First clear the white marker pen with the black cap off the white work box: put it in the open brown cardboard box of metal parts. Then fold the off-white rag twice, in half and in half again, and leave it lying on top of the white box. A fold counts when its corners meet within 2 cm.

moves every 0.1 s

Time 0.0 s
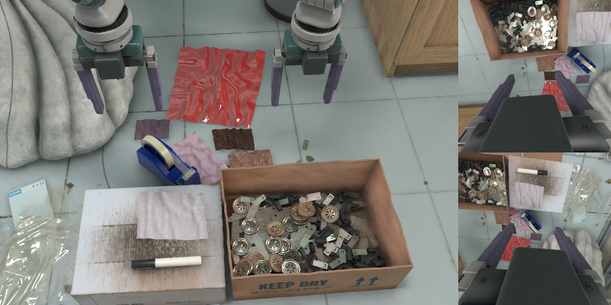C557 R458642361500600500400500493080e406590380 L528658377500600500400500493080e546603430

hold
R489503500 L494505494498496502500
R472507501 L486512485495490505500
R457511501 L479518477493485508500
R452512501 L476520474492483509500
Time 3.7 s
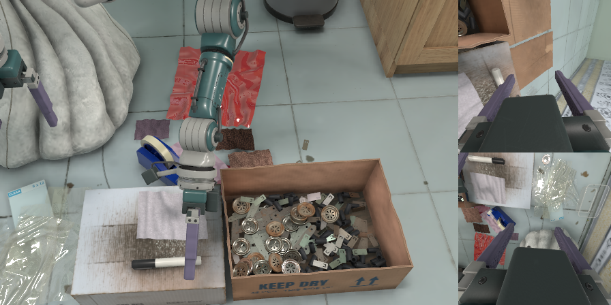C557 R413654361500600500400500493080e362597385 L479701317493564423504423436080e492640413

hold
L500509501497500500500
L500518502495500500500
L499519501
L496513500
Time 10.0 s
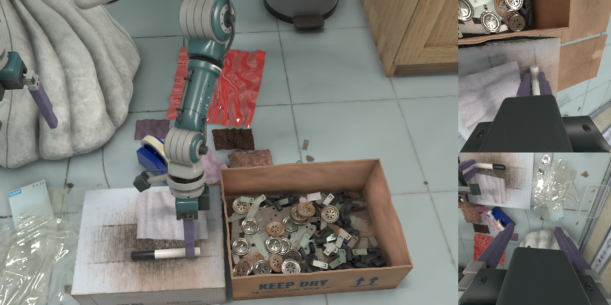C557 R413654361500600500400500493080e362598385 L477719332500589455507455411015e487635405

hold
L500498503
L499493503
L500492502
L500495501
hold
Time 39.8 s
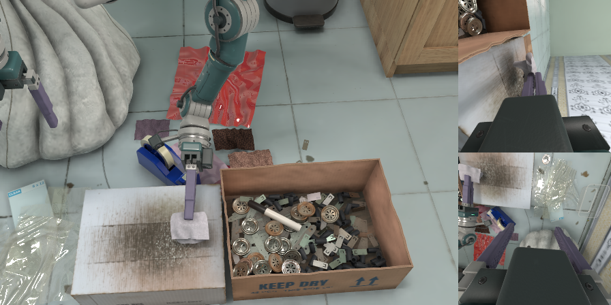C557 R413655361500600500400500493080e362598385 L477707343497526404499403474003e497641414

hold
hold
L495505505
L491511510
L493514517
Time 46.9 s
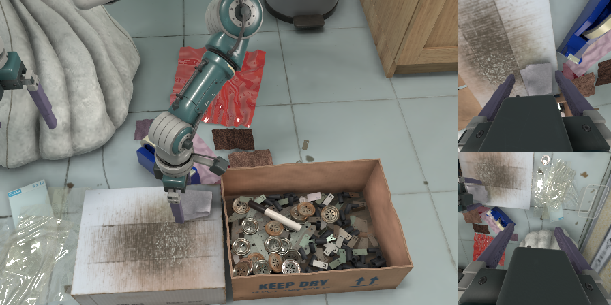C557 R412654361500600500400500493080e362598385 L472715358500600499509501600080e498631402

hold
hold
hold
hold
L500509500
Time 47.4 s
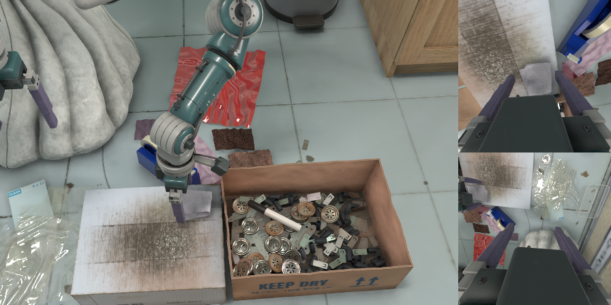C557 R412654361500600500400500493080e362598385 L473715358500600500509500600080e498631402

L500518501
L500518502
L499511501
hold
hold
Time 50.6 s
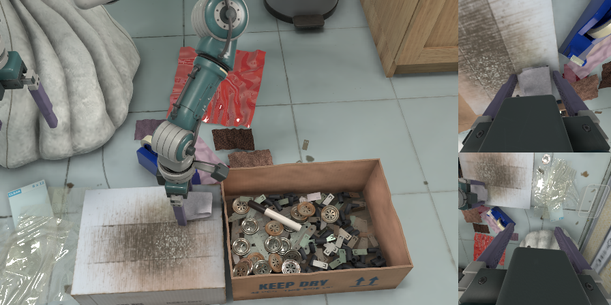C557 R412655361500600500400500493080e362598385 L473721358500600500509500600072e492632401

L500499500
hold
L500499500500500500508
L500497500
L500488501
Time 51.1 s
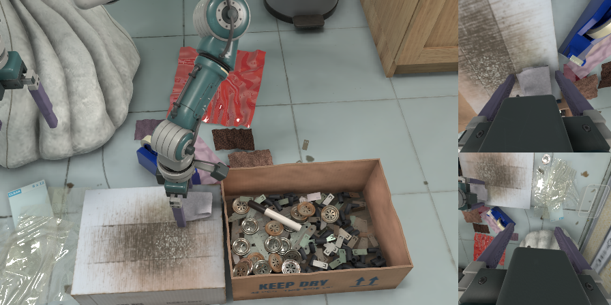C557 R412655361500600500400500493080e362598385 L473720358500600500509500600080e493632401

L500475503
L501464509
L503457517e542492506
L503463519
L502478513
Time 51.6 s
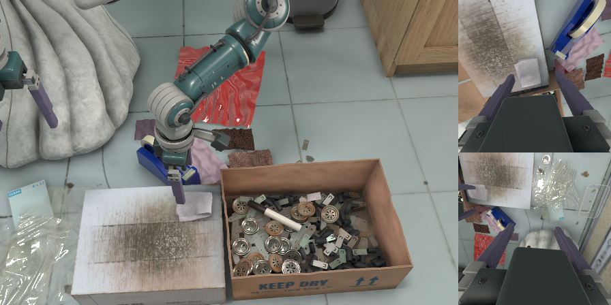C557 R413655361500600500400500493080e362598385 L474703364501600499509501600080e509630404

L500493505
hold
hold
hold
hold
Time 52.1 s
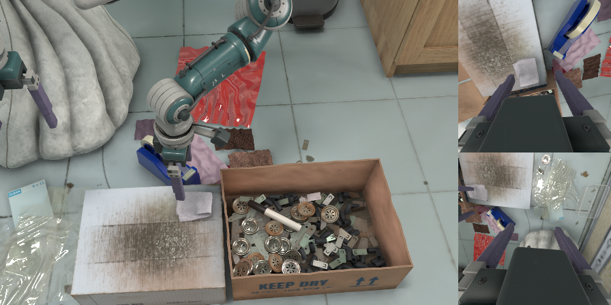C557 R412655361500600500400500493080e362598385 L474703364500600500509500600080e510629404

hold
hold
hold
hold
hold
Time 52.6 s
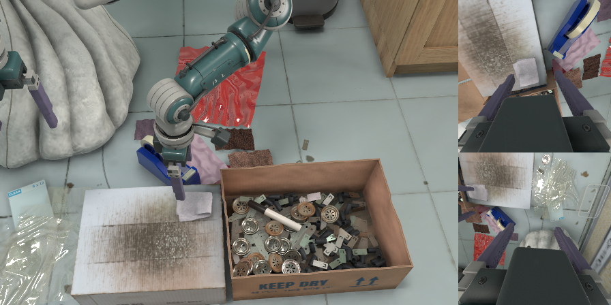C557 R412655361500600500400500493080e362598385 L474703364500600500509500600080e510629404

hold
hold
hold
hold
hold
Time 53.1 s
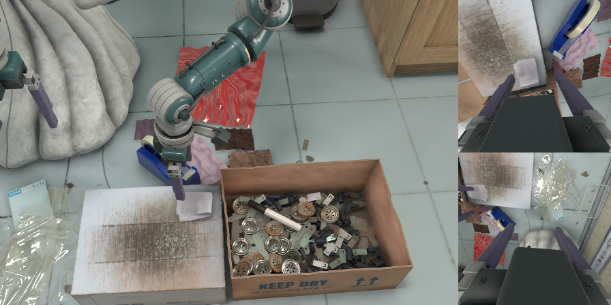C557 R413655361500600500400500493080e362598385 L474703364500600500509500600080e510629404

done
